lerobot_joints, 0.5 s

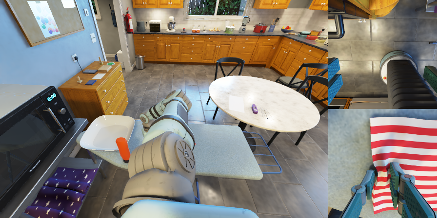R joints -41 75 70 -85 54 32, 133 -578 902, -10 9 -99, -86 -50 4, 24. L joints 69 0 46 0 -115 0, 552 212 1132, 0 0 -100, 0 -100 0, 120. Torso joints 501. Camera 27 -85 1593, 7 -78 -62, -100 -8 0
{"right_j1.pos": -41.2, "right_j2.pos": 75.0, "right_j3.pos": 70.4, "right_j4.pos": -84.7, "right_j5.pos": 53.9, "right_j6.pos": 32.1, "right_grip.pos": 20, "left_j1.pos": 68.6, "left_j2.pos": 0.0, "left_j3.pos": 46.1, "left_j4.pos": 0.0, "left_j5.pos": -114.8, "left_j6.pos": 0.0, "left_grip.pos": 100, "t1.pos": 500.6}

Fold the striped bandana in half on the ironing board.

{"right_j1.pos": -42.8, "right_j2.pos": 75.3, "right_j3.pos": 68.9, "right_j4.pos": -82.0, "right_j5.pos": 52.9, "right_j6.pos": 29.5, "right_grip.pos": 4, "left_j1.pos": 68.7, "left_j2.pos": -0.1, "left_j3.pos": 46.0, "left_j4.pos": -0.1, "left_j5.pos": -114.7, "left_j6.pos": 0.1, "left_grip.pos": 100, "t1.pos": 500.5}
